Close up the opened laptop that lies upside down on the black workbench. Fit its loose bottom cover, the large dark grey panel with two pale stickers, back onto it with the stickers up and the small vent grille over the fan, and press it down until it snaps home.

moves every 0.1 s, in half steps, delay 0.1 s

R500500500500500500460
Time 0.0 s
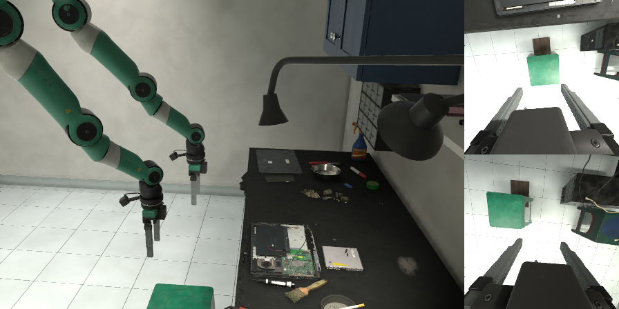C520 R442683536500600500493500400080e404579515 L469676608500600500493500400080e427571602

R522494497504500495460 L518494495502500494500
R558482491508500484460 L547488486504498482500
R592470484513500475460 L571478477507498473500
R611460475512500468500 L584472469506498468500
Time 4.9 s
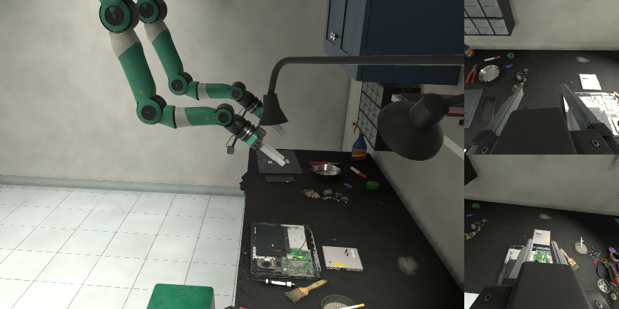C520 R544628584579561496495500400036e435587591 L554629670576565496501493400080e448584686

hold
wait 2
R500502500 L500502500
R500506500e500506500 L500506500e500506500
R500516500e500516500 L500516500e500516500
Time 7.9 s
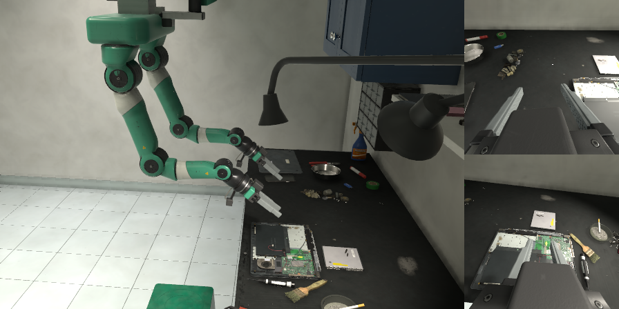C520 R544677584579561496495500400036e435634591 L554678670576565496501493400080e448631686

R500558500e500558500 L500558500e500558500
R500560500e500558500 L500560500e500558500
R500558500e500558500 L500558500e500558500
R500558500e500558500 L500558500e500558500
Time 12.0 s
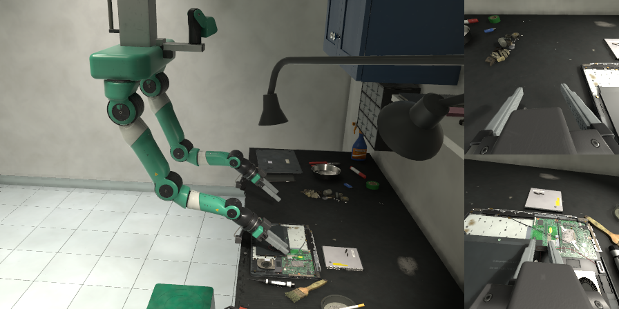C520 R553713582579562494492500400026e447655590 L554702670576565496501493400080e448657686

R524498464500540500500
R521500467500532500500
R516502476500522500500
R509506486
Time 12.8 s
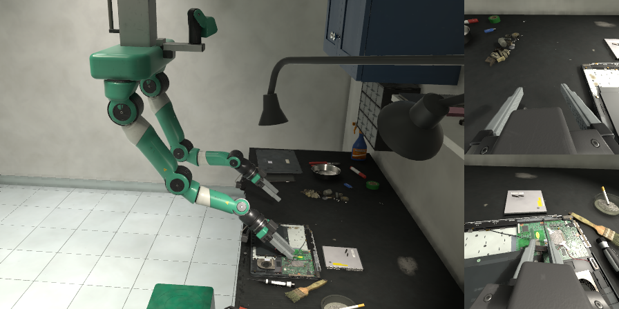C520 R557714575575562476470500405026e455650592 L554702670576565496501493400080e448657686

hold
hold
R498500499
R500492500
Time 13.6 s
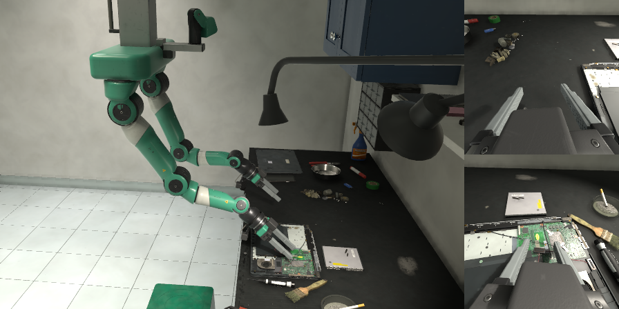C520 R557711575575562477471500404058e454651592 L554702670576565496501493400080e448657686

R490458583509462505500
R487466618511458506500
R483472629513458506500
R487480599511468506500
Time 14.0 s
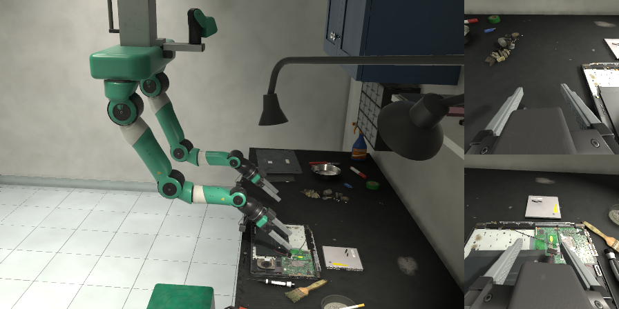C520 R556704587576564494489504401080e449654592 L554702670576565496501493400080e448657686

R491488560508480502500
hold
hold
R501500503
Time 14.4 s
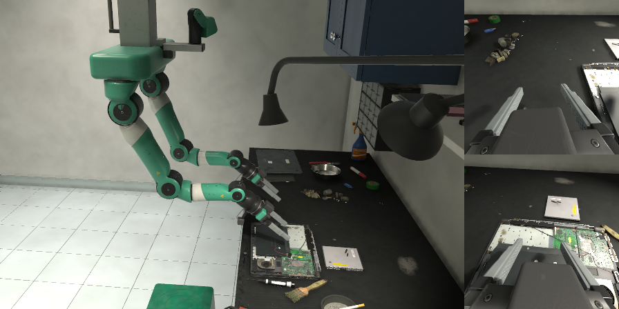C520 R554702597575566505500507400080e447655593 L554702670576565496501493400080e448657686

hold
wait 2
B500503500
B500508500
B500515500
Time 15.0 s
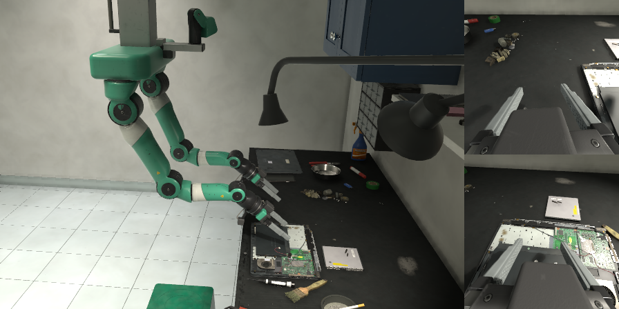C520 R555702597575565505500507400080e447655594 L554702670576565496501493400080e448657686

B500522500
B500529500
B500535500
B500541501
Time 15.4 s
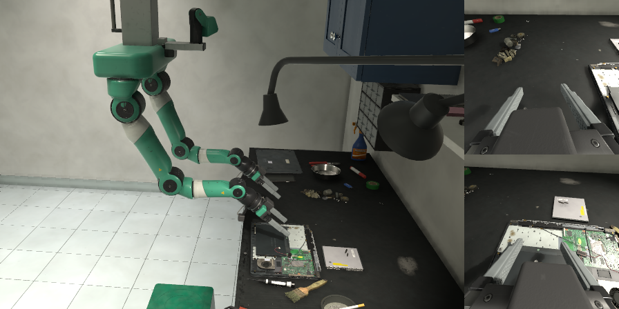C520 R555702605575565505500508400080e448655602 L554702678576565496501493400080e449657695

B500546501
B500551501
B500556500
B500560500
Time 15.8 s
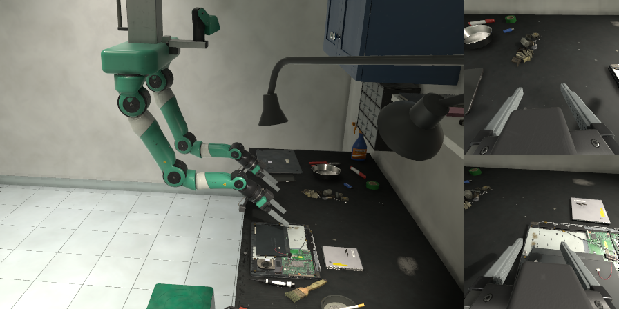C520 R557702624575565505500508400080e449655621 L556702698576565496501493400080e450657714

B500564500
B500568501
B500571501
B500573501
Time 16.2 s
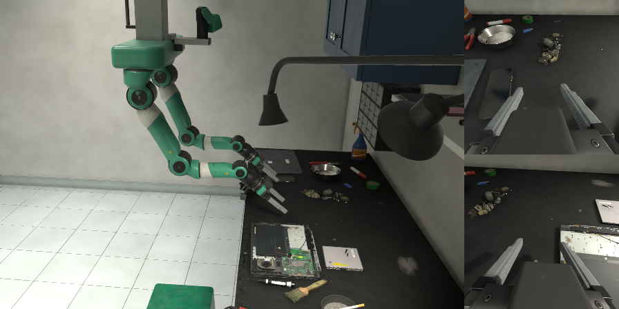C520 R558702651575565505500508400080e451655647 L557702724576565496501493400080e451657740

B500574500
B500575500
B500576501
B500577501
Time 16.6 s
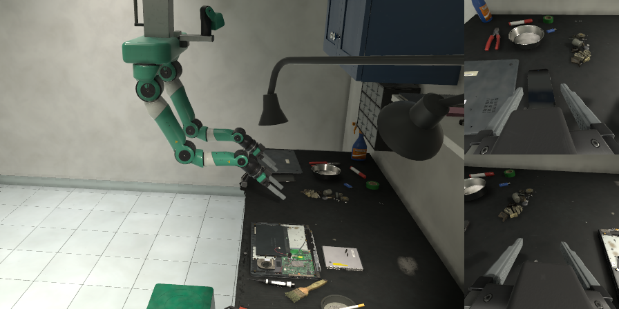C520 R560702682575565505501508400080e453655678 L559702755576565496501493400080e453657771

B500576501
B500575501
B500573501
B500571500
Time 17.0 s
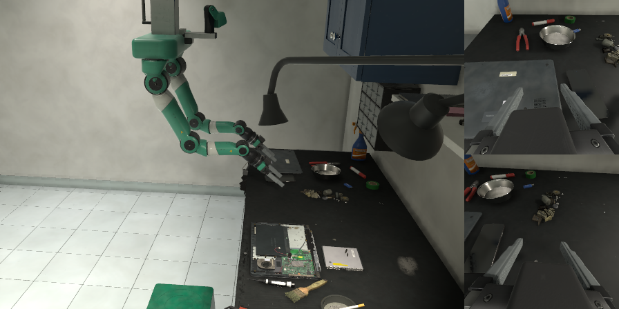C520 R562702714575565506501508400080e455655710 L561702788576565496501493400080e455657803

B500568500
B500564500
B501561501
B501557501
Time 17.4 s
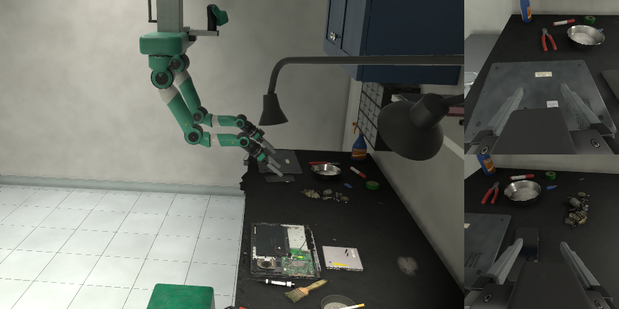C520 R564702743575565506501508400080e457655739 L563702817576565496501493400080e457657832

B500552501
B500547500
B500541500
B500536500
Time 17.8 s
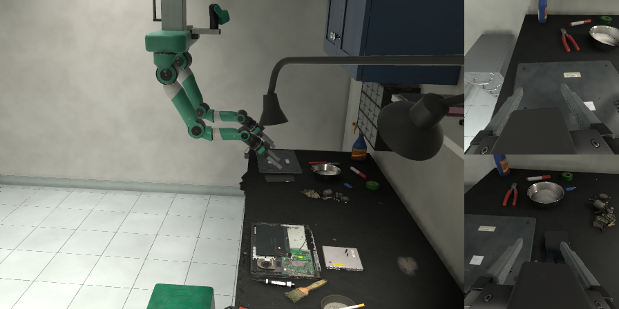C520 R566702766575565506501508400080e459655761 L564702839576565497502493400080e458657854

B500529500
B500523500
B500517501
B500511501
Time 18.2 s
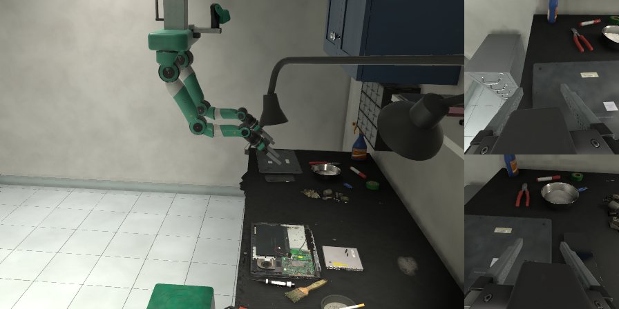C520 R567702779575565506501508400080e459655774 L565702852576565497502493400080e459657867

hold
hold
R501502496 L502504494
R508518494 L512518489500502500500
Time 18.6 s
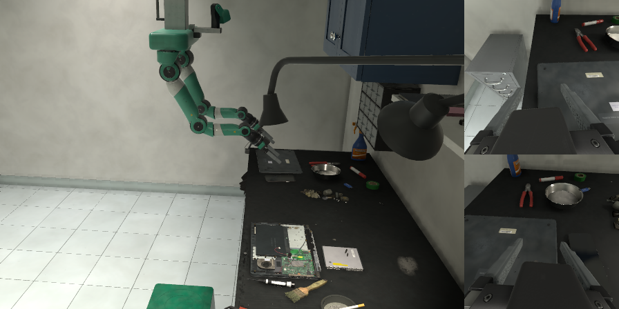C520 R567702782575565506501507400080e460655777 L565702855576565497502493400080e459657870

R517536493500502500500 L525536483
R521556488 L529552476
R519564487 L529560476500502500500
R511556493 L516554482
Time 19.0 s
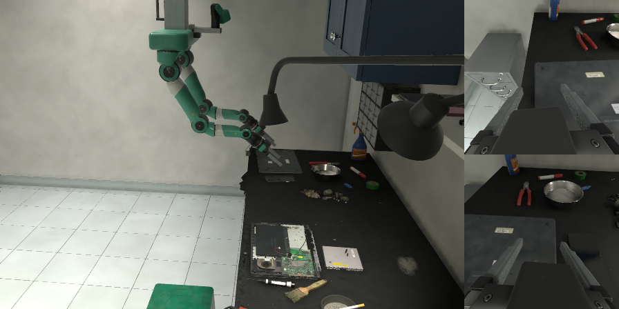C520 R569706780575565505501508400080e462653776 L568706853576565496501493400080e463655868

R505544497 L508544488
R499530502 L501530492
R501520504 L499520496
R500512506 L500512494
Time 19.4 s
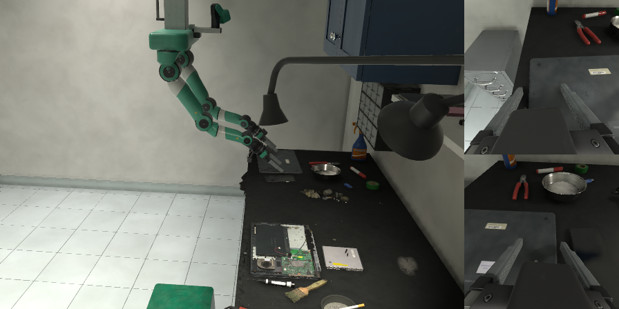C520 R570714780576565505500507400080e467650776 L570714850576565496501493400080e468653867

R499506508 L501506492
R501502511 L499504489
R500502513 L500500487
R499500515 L500500487
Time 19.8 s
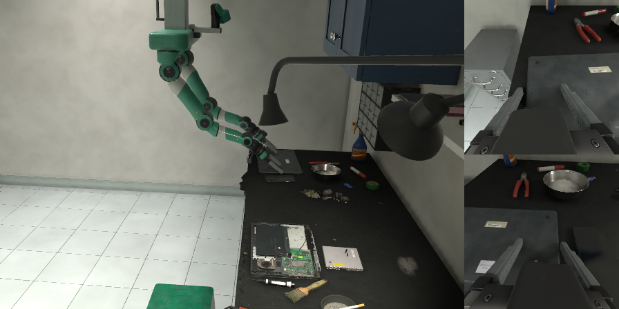C520 R570716781575565505500507400080e468650777 L570715849576565496500493400080e468652866

R499500515 L500500487
R500500513500500500500 L500500487
R500500513
hold
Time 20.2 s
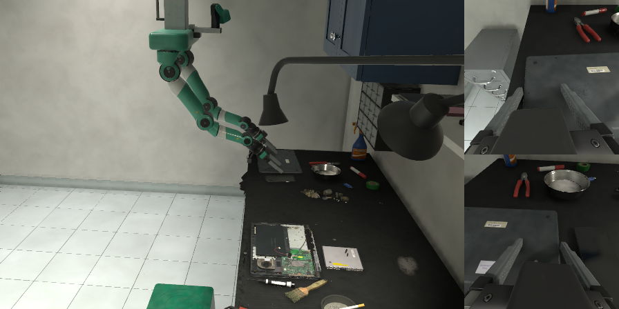C520 R570716782575565504500507400080e468650777 L570716849576565497501494400080e469652865

hold
hold
R498494512 L500494487
R498488512 L500486487
R500474513 L500474487
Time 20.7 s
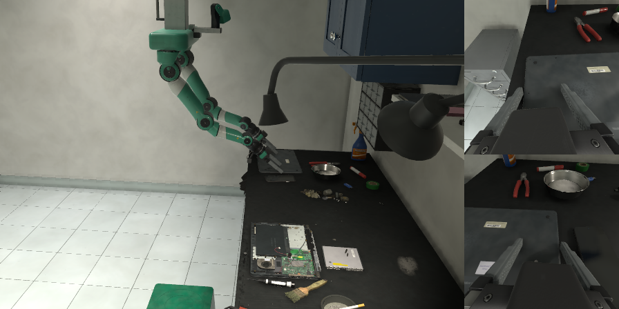C520 R570716782576565503499506400080e468650778 L570716849575566497502494400080e469652865

R501462511 L502460488
R501450511 L502446488
R501442511 L502440488
R501444511 L501442490
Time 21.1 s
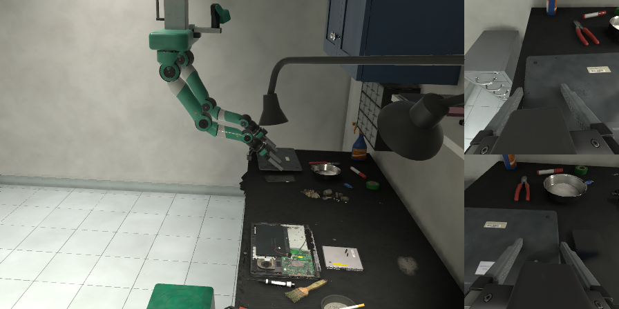C520 R570711782575566503499506400080e466651778 L570711849575566497502494400080e467653866

R501454511 L501452490
R501468511 L501466490
hold
hold
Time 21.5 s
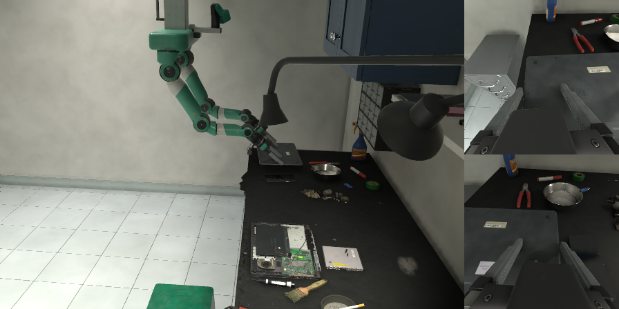C520 R570704782575566503499506400080e464652778 L570704849575566497502494400080e465654866

hold
hold
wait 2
B500496500
B500490500
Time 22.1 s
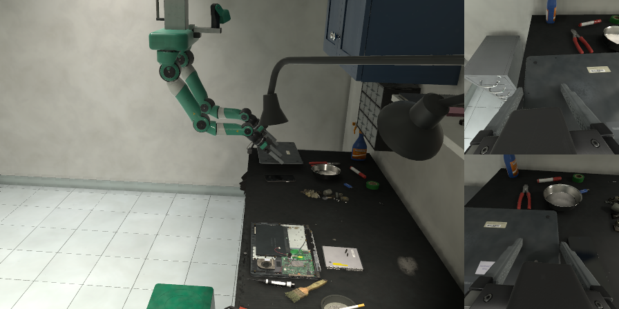C520 R570703782576565503499506400080e463653778 L570703849575566497502494400080e465654866

B500483500
B499477500
B499472500
B499467500
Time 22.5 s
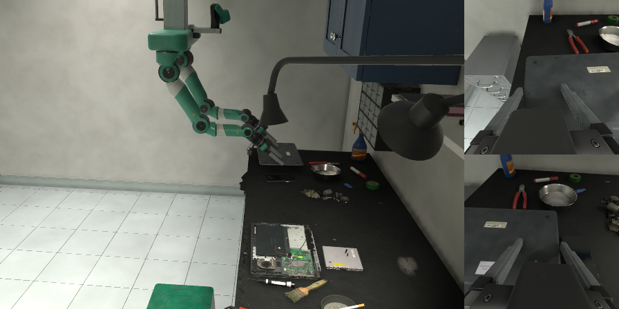C520 R570703776576565503499506400080e463653771 L570703843575566497501494400080e465654860

B499462499
B499457499
B499452500
B499448500
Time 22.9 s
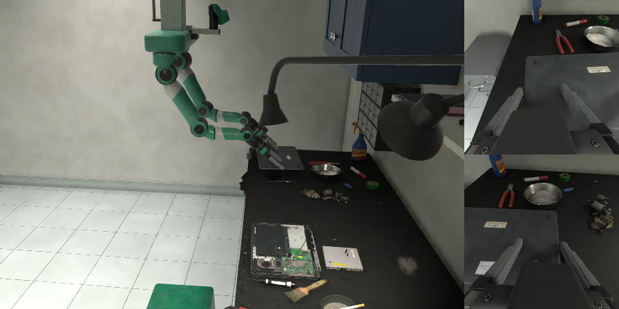C520 R568703760576565503499506400080e462653756 L568703827575566497501494400080e464654845

B499444499
R499500510 B498440499
B498437500
B498433500
